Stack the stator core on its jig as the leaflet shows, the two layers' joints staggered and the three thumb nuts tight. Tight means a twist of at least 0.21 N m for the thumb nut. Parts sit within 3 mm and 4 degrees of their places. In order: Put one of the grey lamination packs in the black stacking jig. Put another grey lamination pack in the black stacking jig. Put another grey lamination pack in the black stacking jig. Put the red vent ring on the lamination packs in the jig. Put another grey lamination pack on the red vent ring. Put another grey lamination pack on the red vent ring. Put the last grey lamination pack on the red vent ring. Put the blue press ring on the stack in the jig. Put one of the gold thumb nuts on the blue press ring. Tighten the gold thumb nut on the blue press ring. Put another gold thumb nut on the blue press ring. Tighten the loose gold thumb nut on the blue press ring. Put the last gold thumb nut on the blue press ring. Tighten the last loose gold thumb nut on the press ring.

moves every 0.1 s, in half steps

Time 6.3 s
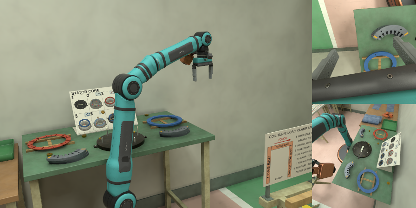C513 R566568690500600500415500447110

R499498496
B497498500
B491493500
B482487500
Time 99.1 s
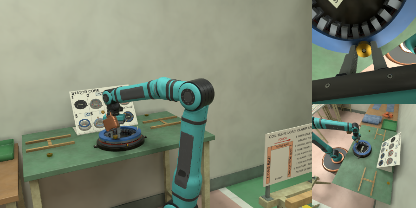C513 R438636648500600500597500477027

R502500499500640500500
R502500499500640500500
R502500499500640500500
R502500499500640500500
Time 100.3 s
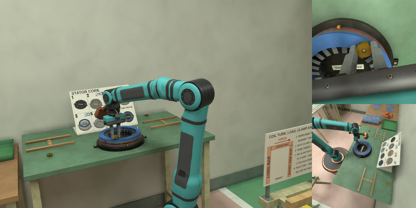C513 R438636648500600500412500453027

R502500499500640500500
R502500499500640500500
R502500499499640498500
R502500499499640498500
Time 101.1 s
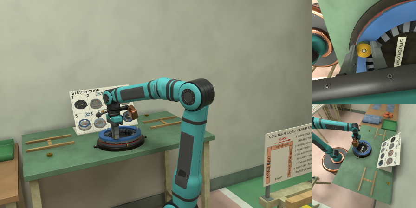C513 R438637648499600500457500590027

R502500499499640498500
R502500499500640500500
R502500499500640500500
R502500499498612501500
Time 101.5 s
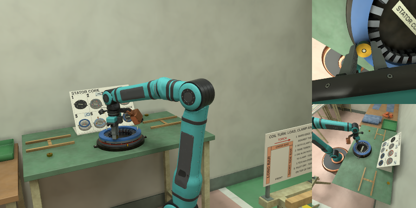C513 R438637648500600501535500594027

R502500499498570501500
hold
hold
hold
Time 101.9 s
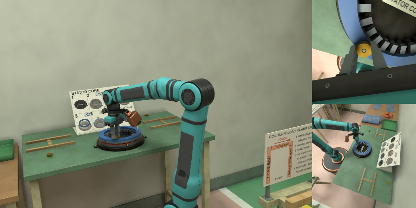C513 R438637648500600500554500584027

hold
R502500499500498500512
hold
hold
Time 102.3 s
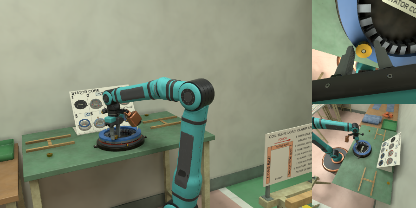C513 R438637648500600500553500584039

hold
R501498497500490500500
R501498497500450500500
R501498497500408500500
R502498499500376500500
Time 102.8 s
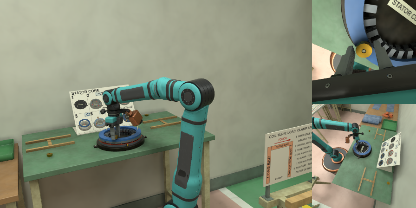C513 R438637648500600500533500594039

R502498499500362500500
R502498499500358500500
R501496497500358500500
R501496497500358500500
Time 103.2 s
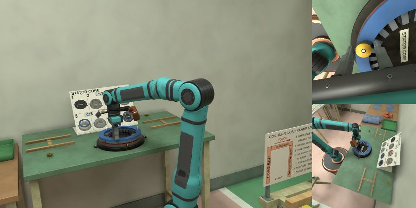C513 R438637648500600499456501590039

R501498497501358502500
R502498499501358502500
R502498499501358502500
R502498499503358501500
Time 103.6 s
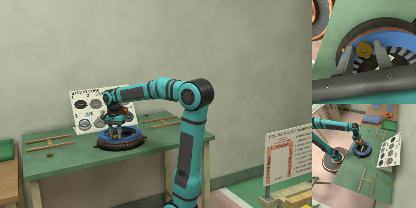C513 R438637648500600499404500529039

R502498499501358502500
R502498499501358502500
R502498499500358500500
R501498497500358500500
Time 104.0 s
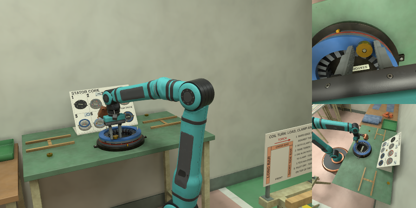C513 R438637648500600500413500450039

R501498497500358500500
R502498499500360500500
R502498499500360500500
R502498499498358501500
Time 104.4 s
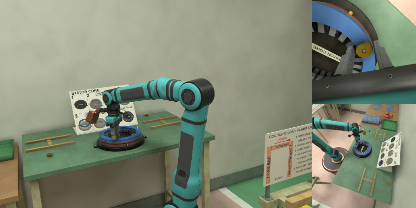C513 R438637648501600501477501403039

R502496499498358501500
R502496499498358501500
R502498499500358500500
R501498497500358500500
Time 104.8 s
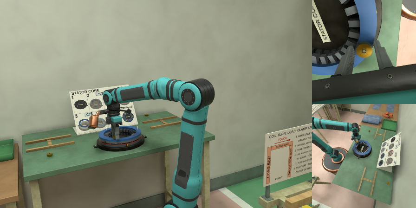C513 R438637648500600500555500417039

R499498498500358500500
R499498498500358500500
R502498499499358498500
R502498499499358498500
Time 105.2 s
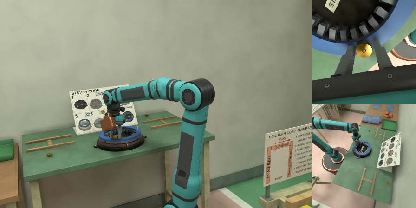C513 R438637648499600500599501483039

R502498499499358498500
R502498499500378500500
R502498499500412500500
R501498497500450500461
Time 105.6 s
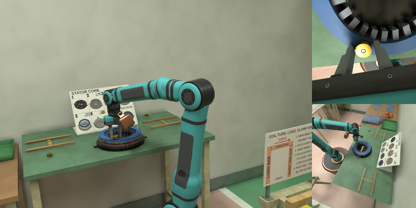C513 R438637648500600500585501552039

hold
hold
R502498499
R502498499500524500500
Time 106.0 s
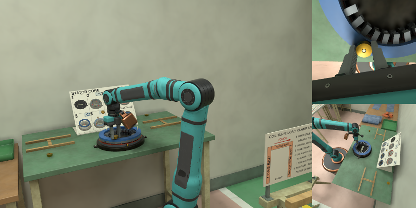C513 R438637648500600500580501560029

R502498499500566500500
R502498499500606500500
R502498499500630500500
R502498499500638500500
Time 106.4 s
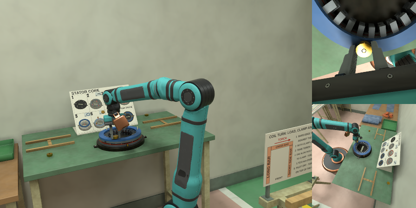C513 R438637648500600500599500516029

R502498499500640500500
R502498499500640500500
R502498499500640500500
R502498499500640500500
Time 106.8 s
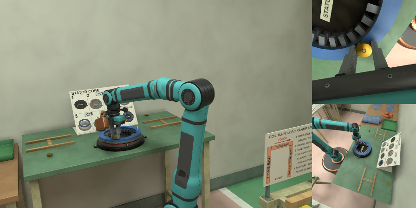C513 R438637648500600500580500440029

R502498499500640500500
R502498499500640500500
R502498499500640500500
R502498499500640500500
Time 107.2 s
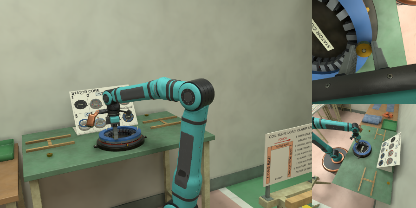C513 R438637648500600500512500401029

R502498499500640500500
R502498499500640500500
R502498499500640500500
R502498499500640500500
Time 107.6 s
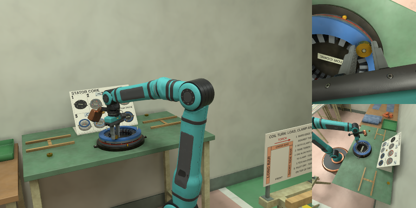C513 R438637648500600500437500422029

R502498499500640500500
R502498499500640500500
R502498499500640500500
R502498499500640500500
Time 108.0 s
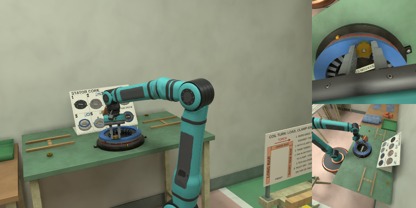C513 R438637648500600500400500492029

R502498499500640500500
R502498499500640500500
R502498499500640500500
R502498499500640500500
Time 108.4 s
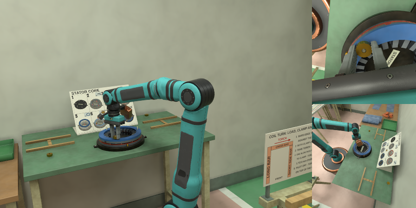C513 R438637648500600500425500566029

R502498499500640500500
R502498499500640500500
R502498499499640498500
R502498499499640498500
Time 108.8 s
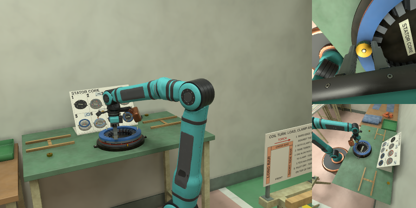C513 R438637648500600500496500600029

R502498499500628500500
R502498499500590500500
R502498499500548500500
hold
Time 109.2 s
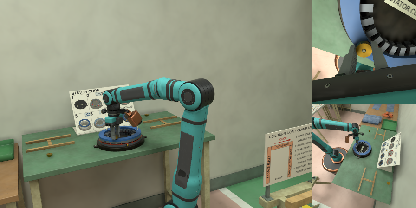C513 R438637648500600500551500586029

hold
hold
R502498499500500500510
hold
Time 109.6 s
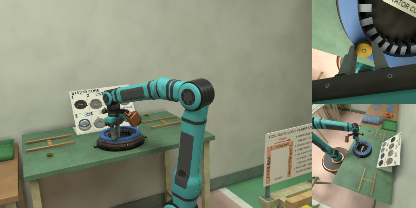C513 R438637648500600500553500585038

hold
R502498499500472500500
R502498499500428500500
R502498499500388500500
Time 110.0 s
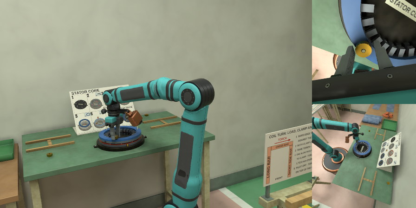C513 R438637648500600500541500591039

R501498497500366500500
R501498497500360500500
R501498497500358500500
R502498499500358500500
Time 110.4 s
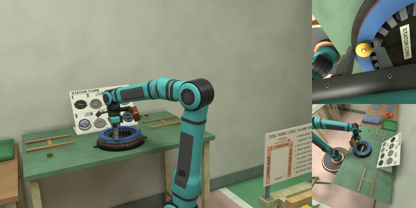C513 R438637648500600499465501594039

R502498499501358502500
R502498499501358502500
R501498497501358502500
R501498497501358502500
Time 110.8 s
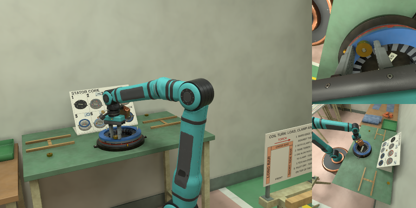C513 R438637648500600499408501538039

R501498497501358502500
R502498499501358502500
R502498499501358502500
R502498499501358502500
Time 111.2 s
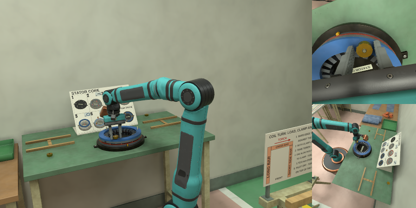C513 R438637648500600500409500459039

R502498499500358500500
R502496499500358500500
R500498500500358500500
R500498500498358501500
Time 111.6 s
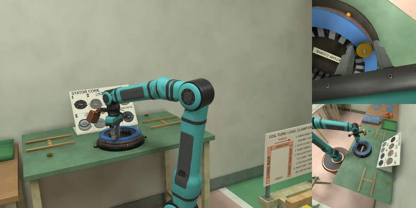C513 R438637648501600500468500405039

R501498497498358501500
R501498497498358501500
R501498497500358500500
R502498499500360500500
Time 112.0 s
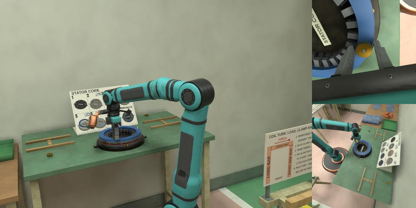C513 R438637648500600500547500412039

R502498499500360500500
R502498499500358500500
R502498499500358500500
R502498499499358498500
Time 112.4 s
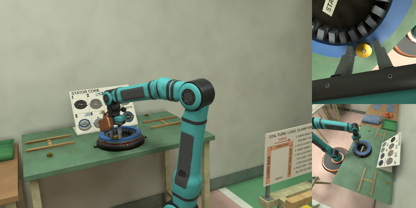C513 R438637648500600501597501474039

R502498499499358498500
R499498498499364498500
R499498498500394500500
R501498497500430500461
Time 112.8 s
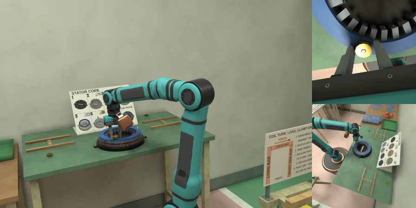C513 R438637648500600500588500548039

R502498499500466500500
hold
hold
R502498499500506500500
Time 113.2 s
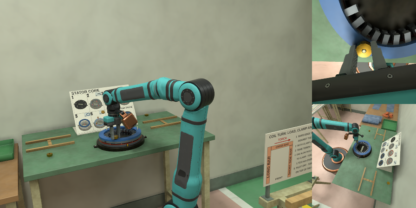C513 R438637648500600500579500561027

R502498499500544500500
R502498499500588500500
R502498499500622500500
R502498499500636500500
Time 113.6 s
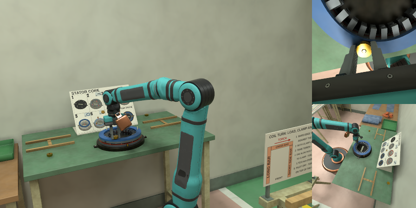C513 R438637648500600500596500527027

R502498499500640500500
R502498499500640500500
R502498499500640500500
R502498499500640500500
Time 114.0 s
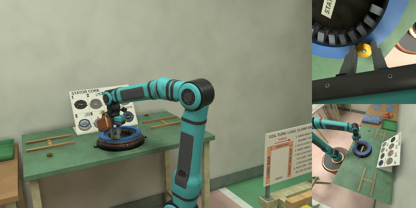C513 R438637648500600500586500449027

R502498499500640500500
R502498499500640500500
R502498499500640500500
R502498499500640500500
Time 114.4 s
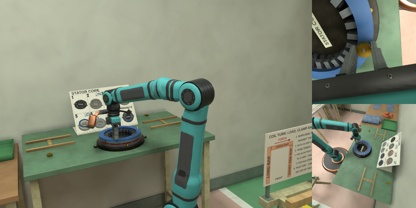C513 R438637648500600500523500403027

R502498499500640500500
R502498499500640500500
R502498499500640500500
R502498499500640500500
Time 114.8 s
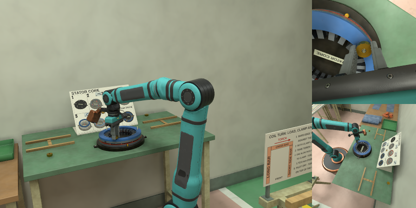C513 R438637648500600500446500416027

R502498499500640500500
R502498499500640500500
R502498499500640500500
R502498499500640500500
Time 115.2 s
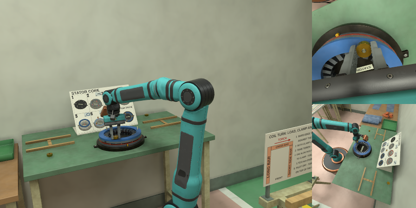C513 R438637648500600500402500481027

R502498499500642500500
R502498499500642500500
R502498499500640500500
R503498501500640500500
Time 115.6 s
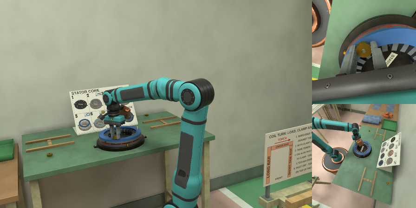C513 R438637648500600500419500558027

R503498501500640500500
R502498499500640500500
R502498499500640500500
R502498499500640500500
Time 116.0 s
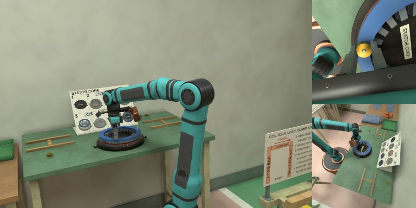C513 R438637648500600500486500599027

R502498499500640500500
R502498499500612500500
R502498499500568500500
R502498499500530500500
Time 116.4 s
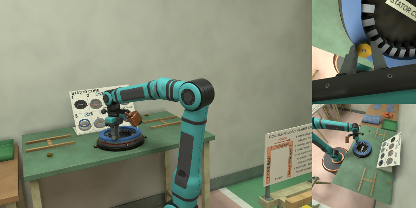C513 R438637648500600500550500587027

hold
hold
hold
R502498499500500500512
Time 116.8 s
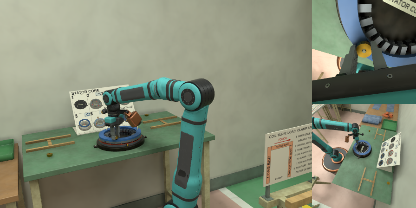C513 R438637648500600500553500585027

hold
hold
hold
R502498499500490500500
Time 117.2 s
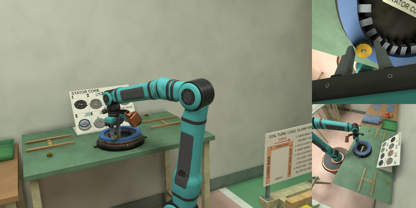C513 R438637648500600500553500585039

R502498499500450500500
R502498499500408500500
R501498497500376500500
R501496497500364500500
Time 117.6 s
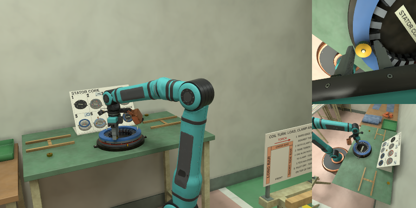C513 R438637648500600500506500600039

R501496497500360500500
R502498499502358499500
R502498499503358501500
R502498499501360502500
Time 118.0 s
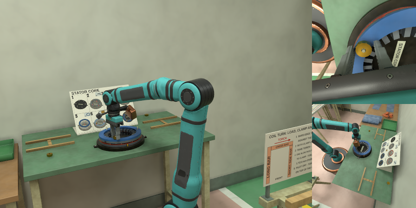C513 R438637648500600500431500573039

R501498497501360502500
R501498497500360500500
R501498497500358500500
R502498499500360500500
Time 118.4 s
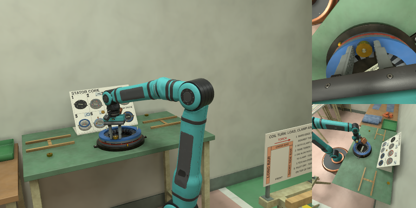C513 R438637648501600500400501500039

R502498499501360502500
R502498499501360502500
R502498499501358502500
R502498499500358500500
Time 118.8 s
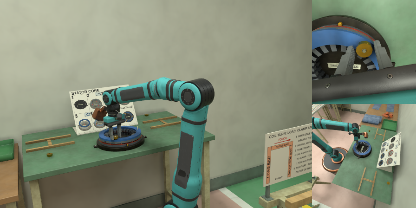C513 R438637648500600500431501428039

R502498499500360500500
R501498497498360501500
R501498497498360501500
R502498499498360501500
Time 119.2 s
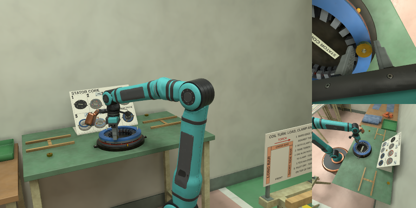C513 R438637648500600500505500400039

R502498499500360500500
R502498499500360500500
R501498497500358500500
R502498499500358500500
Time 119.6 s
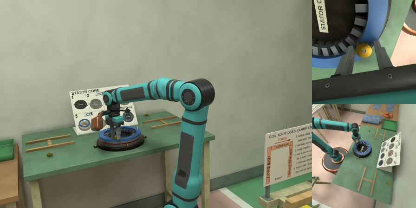C513 R438637648500600501576501435039

R502498499499358498500
R502498499499360498500
R499498498499362498500
R499498498500396500500
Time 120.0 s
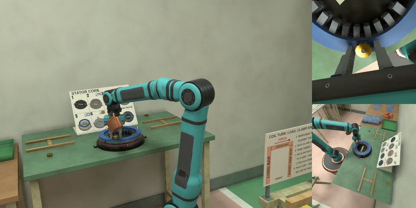C513 R438637648500600500600500499039

R501498497500440500461
R502498499
hold
hold
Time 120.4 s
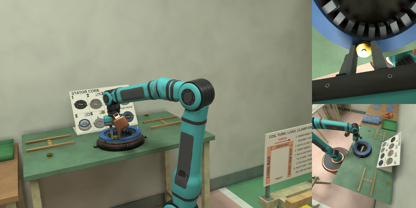C513 R438637648500600500597500526027

R502498499499504498500
R502498499499538498500
R502498499500582500500
R502498499500620500500
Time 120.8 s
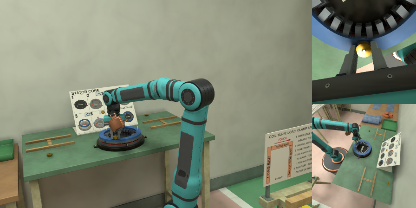C513 R438637648500600500600500499027

R502498499500638500500
R502498499500644500500
R502498499500644500500
R502498499500644500500
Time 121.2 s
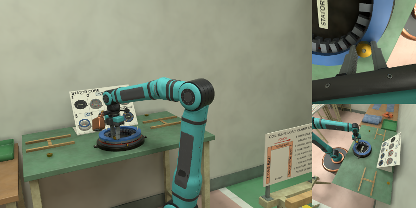C513 R438637648500600500568500427027

R502498499500644500500
R502498499500644500500
R502498499500644500500
R502498499500644500500
